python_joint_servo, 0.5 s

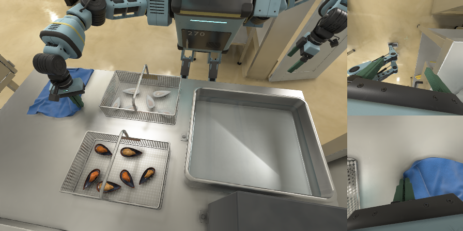R joints -36 133 49 52 119 -77 -26, 625 -517 917, 8 3 -100, 39 -92 0, 2. L joints 76 121 -43 135 -58 77 -82, 265 419 955, -4 -21 -98, 98 -19 0, 110. Torso joints 351. Camera 987 -37 1514, -52 -9 -85, -15 99 -1
right.servo_j([-0.634, 2.314, 0.856, 0.909, 2.076, -1.345, -0.460])
right.gripper.move(0.002)
left.servo_j([1.328, 2.115, -0.755, 2.361, -1.010, 1.342, -1.434])
left.gripper.move(0.110)
torso.move(0.351)

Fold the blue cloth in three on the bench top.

right.servo_j([-0.619, 2.320, 0.858, 0.899, 2.077, -1.366, -0.463])
right.gripper.move(0.000)
